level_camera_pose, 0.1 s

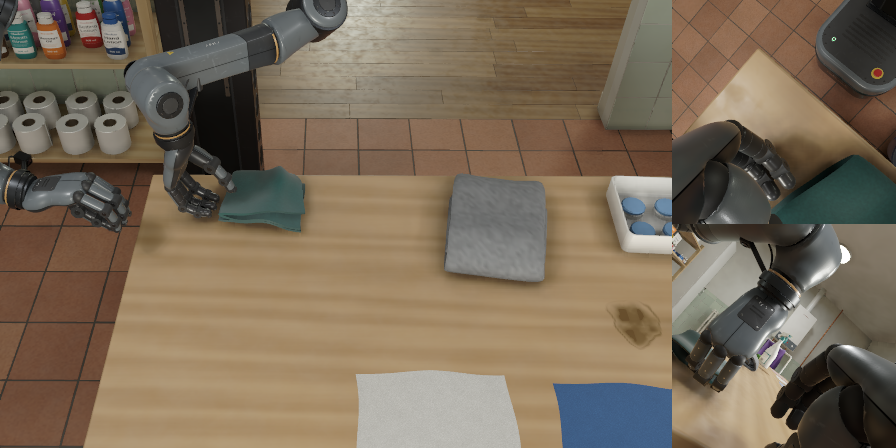R -364 885 882, 65 75 -9, 75 -66 -10, 22, tips 16 28 124, 25 66 125, 6 66 125, -14 66 121. L -201 903 963, 71 70 -11, 69 -72 -11, 34, tips 17 -21 123, 26 -72 125, 6 -72 124, -15 -72 121. Camera 1803, 0 71 70, 100 0 0
R409721470565575491575434490022t500500500i500500500m500500500r500500500 L450726491571570489569428489034t500500500i500500500m500500500r500500500

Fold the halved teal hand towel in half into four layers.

Rt500499500 Lr500501500
